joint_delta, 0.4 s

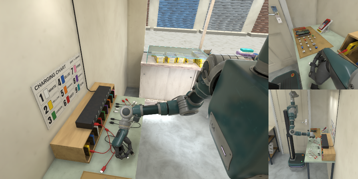R joints -1 34 -11 89 82 -75 -38, 362 -159 44, -44 38 -82, 67 74 -1, 2, tips 18 34 106, 18 58 108, 7 45 65, -10 41 58, -22 41 53. Torso joints 904. Base. Camera 291 279 731, 9 -84 -54, -99 -12 3

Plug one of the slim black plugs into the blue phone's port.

R446512576560484521798498t500503499i501496499m500500500r500500500l500500500 B500500500
